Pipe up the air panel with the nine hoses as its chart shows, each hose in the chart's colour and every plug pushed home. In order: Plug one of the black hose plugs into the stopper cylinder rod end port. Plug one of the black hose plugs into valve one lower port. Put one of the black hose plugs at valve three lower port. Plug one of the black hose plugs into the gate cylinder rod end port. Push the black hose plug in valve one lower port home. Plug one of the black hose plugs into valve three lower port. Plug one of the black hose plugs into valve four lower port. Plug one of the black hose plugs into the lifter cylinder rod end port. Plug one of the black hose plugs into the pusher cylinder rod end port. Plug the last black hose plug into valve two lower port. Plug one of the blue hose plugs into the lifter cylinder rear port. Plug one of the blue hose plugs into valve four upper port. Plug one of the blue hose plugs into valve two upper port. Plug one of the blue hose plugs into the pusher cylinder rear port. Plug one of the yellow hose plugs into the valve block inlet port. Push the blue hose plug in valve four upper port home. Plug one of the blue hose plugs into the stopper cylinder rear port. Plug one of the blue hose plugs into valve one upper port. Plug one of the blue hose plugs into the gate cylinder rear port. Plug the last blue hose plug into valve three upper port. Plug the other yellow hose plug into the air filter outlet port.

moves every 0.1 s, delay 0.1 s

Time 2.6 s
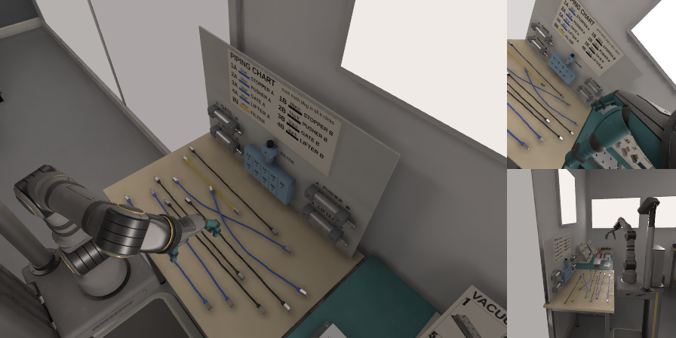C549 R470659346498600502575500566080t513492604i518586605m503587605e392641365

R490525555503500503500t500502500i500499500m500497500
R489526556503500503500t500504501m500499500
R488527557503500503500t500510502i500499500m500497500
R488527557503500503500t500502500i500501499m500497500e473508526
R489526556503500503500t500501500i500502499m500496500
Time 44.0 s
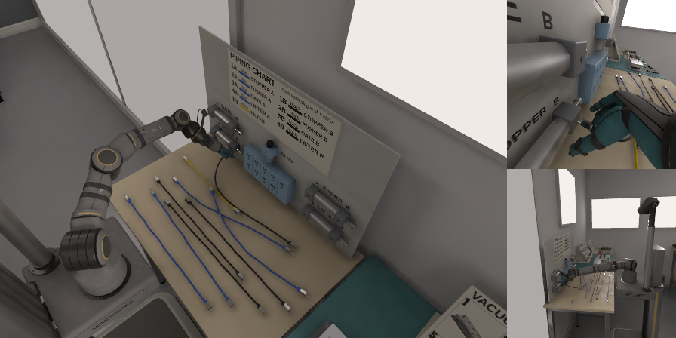C549 R473742489547581536561501421071t513495605i515585606m502572605e389695429

Rm501511499
hold
hold
hold
R501500499502499498500t500510501i500495501m500494500
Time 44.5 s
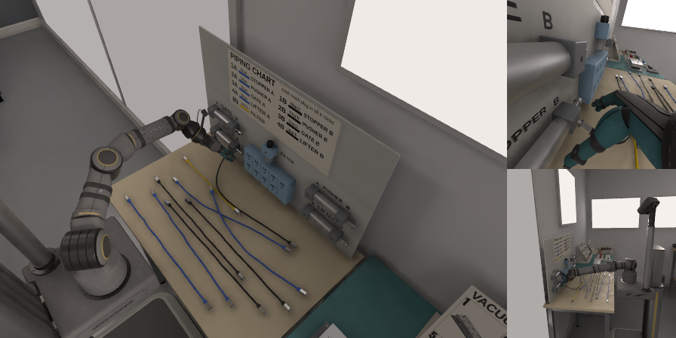C549 R473742489547581536561501421080t513490603i518589604m504589605e389695429

R501501498504498495500t500515501i500489501m500488500
R500502497508496491500t500515501i500487501m500488500
R500503496511495488500t500512500i500488500m500488500
R500504496513494486500t500512500i500489500m500488500e467505496
R500504496513494485500t500513500i500489500m500488500
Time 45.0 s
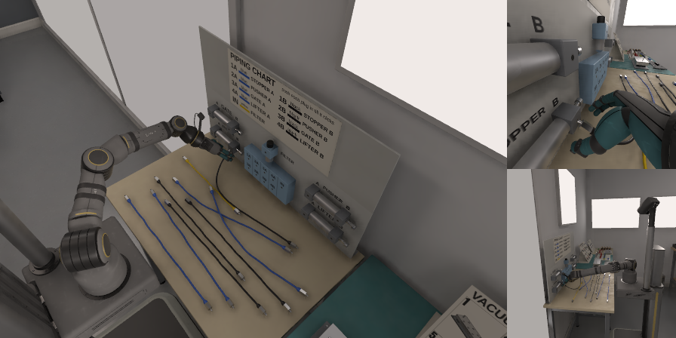C549 R473743489552572545564501423055t513507605i517574606m504575605e383696428

R500504496514493485500t500511500i500489500m500488500
R500504496514493484500t500504500i500490500m500493500
R500503496514493484500t500503500i500494500m500495500e476519496
R500503497513494485500t500500499i500498500m500499500
R500502498510495489500t501508499i500495499m500497500
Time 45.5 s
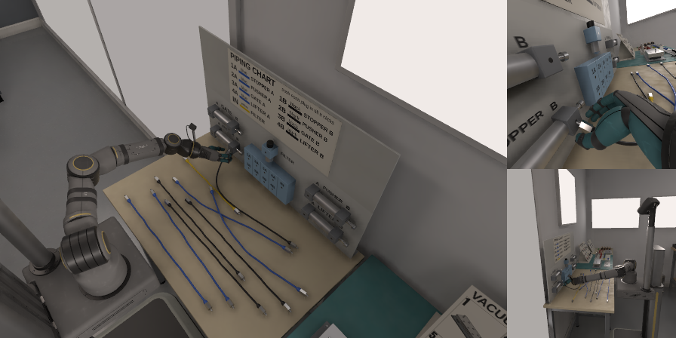C549 R474744488561550562571501430030t513518605i517560606m504561605e371702426

R500502498507496494500t500499500i500499500m499500500
R500501499t500506499i500494499m500497499
Rt500499500i500501500m500499500
hold
Rt500498501
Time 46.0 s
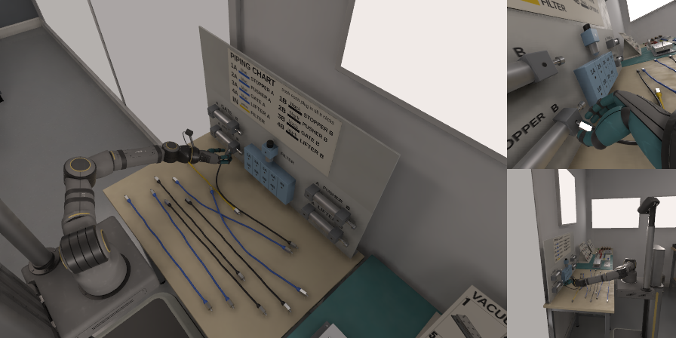C549 R473744488561540568574501433023t513522604i517556605m504559605e368703426

Ri500502500
hold
Rt500503500i500498500m500497500
Rt500506500i500496500m500495500
Rm500495500
Rt500505500i500496500m500495500
Rt500505500i500496500m500495500
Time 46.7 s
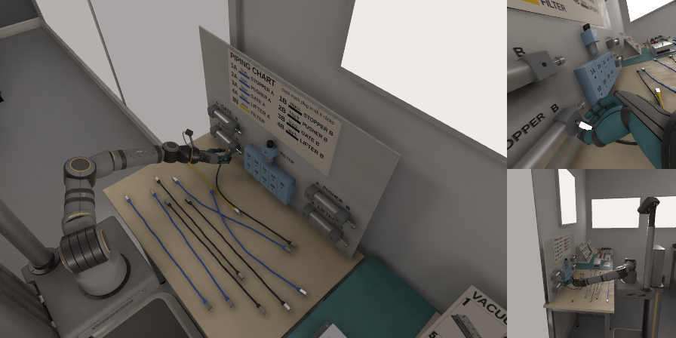C549 R473744488561540568574501433017t513525605i517555605m504554605e368703426

Rt500505500i500496500m500495500
Rt500505500i500496500m500495500
Rt500500499i500496500m500500499
Rt500499499i500495500
Ri500497500
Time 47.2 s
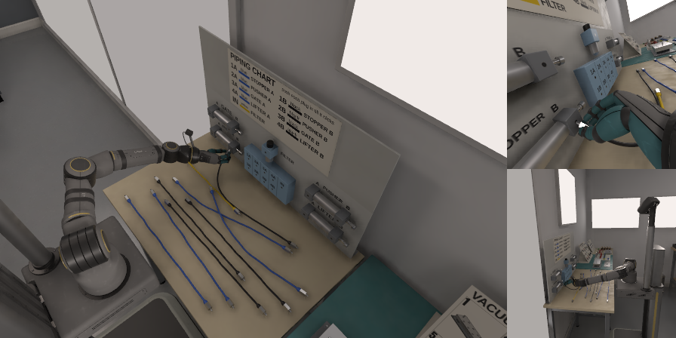C549 R473744488561540568574501433010t513528605i517550605m503551606e368703425

Rt500509498i500497498m500495499
Rt500510498i500497498
Rt501510498
Rt500504499
Rt500505499
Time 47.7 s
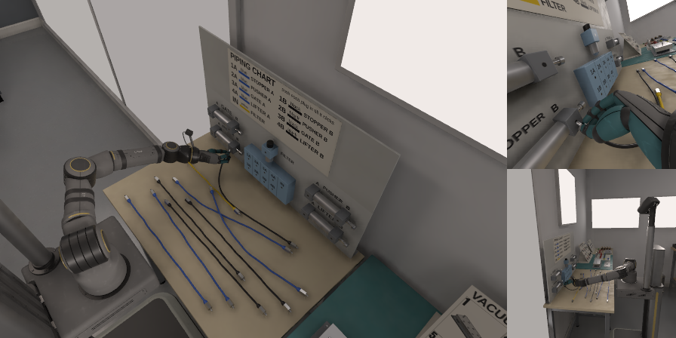C549 R473744488561540568574501433002t513533604i518546604m503550605e368703425

Rt500504499
Rt500501500m500499500
Rt500499500i500501500m500501500
hold
Rt500498500i500503501m500502500
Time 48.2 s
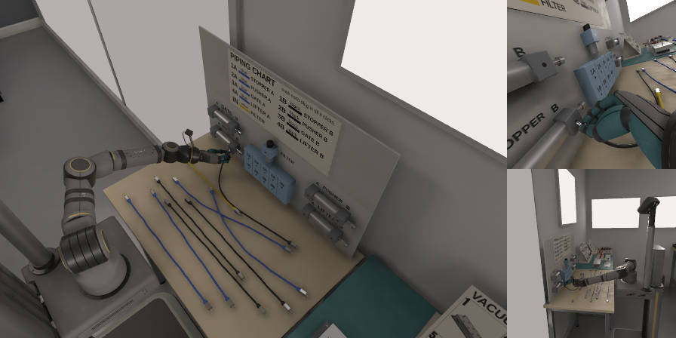C549 R473744488561540568574501433003t513533604i518546604m503550606e368703425

Ri500501500
hold
hold
Rt500498500i500501500m500501500
Rt500497500i500503500m500503500
